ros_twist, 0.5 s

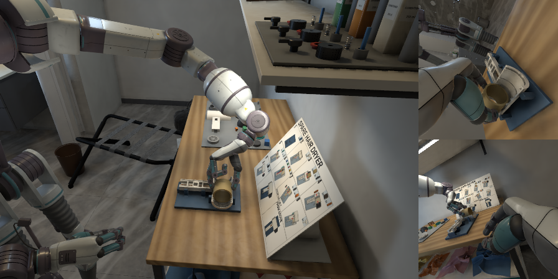R 383 4 67, 8 86 -50, 97 5 25, 6, tips 22 45 153, 30 71 155, 6 71 154. L 615 311 82, 20 -57 -80, 95 31 1, 36, tips 22 -19 153, 22 -96 155, 9 -55 79. Base. Camera 817 -338 728, -31 77 -56, 92 38 2

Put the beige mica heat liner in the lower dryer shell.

right_twist: {linear: {x: 0.000, y: 0.000, z: 0.000}, angular: {x: 0.00, y: 0.00, z: 0.00}}
right_gripper: {position: 0.006}
right_thumb: {thumb_x: 0.000, thumb_y: 0.000, thumb_z: 0.000}
right_index: {index_x: 0.000, index_y: 0.000, index_z: 0.000}
right_middle: {middle_x: 0.000, middle_y: 0.000, middle_z: 0.000}
left_twist: {linear: {x: 0.000, y: 0.000, z: -0.023}, angular: {x: 0.00, y: 0.00, z: 0.00}}
left_gripper: {position: 0.021}
left_thumb: {thumb_x: 0.000, thumb_y: 0.000, thumb_z: 0.000}
left_index: {index_x: 0.000, index_y: 0.000, index_z: 0.000}
left_middle: {middle_x: 0.000, middle_y: 0.000, middle_z: 0.000}
cmd_vel: {linear: {x: 0.000, y: 0.000}, angular: {z: 0.000}}
